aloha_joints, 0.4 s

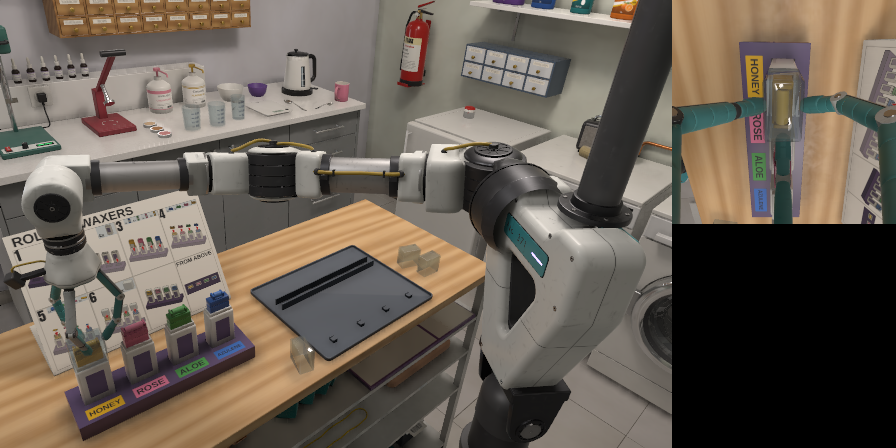R joints 83 22 -72 40 -107 95 -77, 722 -190 166, 0 -1 -100, 5 -100 1, 34, tips 0 -25 198, 21 11 198, -20 10 198. Torso joints 441. Base. Camera 395 517 811, -13 -86 -49, -99 11 6
[1.445, 0.383, -1.249, 0.701, -1.874, 1.653, -1.339, 0.20, 0.000, -0.025, 0.198, 0.021, 0.011, 0.198, -0.020, 0.010, 0.198, 0.441, 0.000, 0.000, 0.000]

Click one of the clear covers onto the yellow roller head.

[1.448, 0.387, -1.250, 0.713, -1.872, 1.658, -1.333, 0.11, 0.001, -0.008, 0.193, -0.001, -0.008, 0.189, -0.004, 0.000, 0.193, 0.441, 0.000, 0.000, 0.000]
